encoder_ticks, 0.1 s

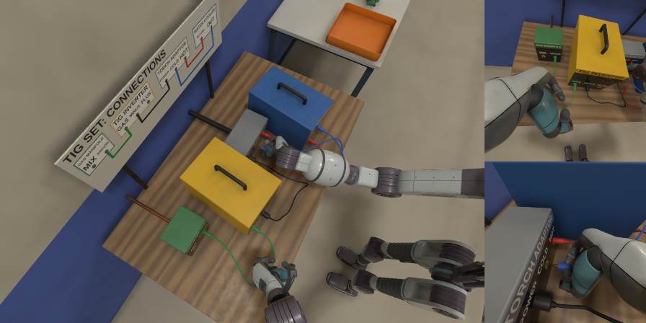R joints 39 3 -21 79 -21 -93 124, 815 -157 48, 52 16 -84, -9 -97 -24, 1, tips 24 42 133, 27 71 135, 9 56 79. L joints 45 71 -37 117 85 -71 66, 553 292 274, -29 -60 -75, -86 -18 48, 11, tips 24 -36 133, 26 -81 135, 9 -54 93. Torso joints 561. Base. Camera 648 390 1211, 19 -35 -92, -88 -48 0
2494,2077,1815,2943,1813,986,3453,1,24,42,133,27,71,135,9,56,79,2565,2858,1629,3376,3012,1241,2797,11,24,-36,133,26,-81,135,9,-54,93,561,0,0,2048

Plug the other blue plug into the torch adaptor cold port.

2499,2075,1816,2932,1813,991,3454,0,28,62,123,31,52,124,9,56,79,2565,2858,1629,3376,3012,1241,2796,12,25,-36,133,26,-82,135,9,-54,92,561,0,0,2048
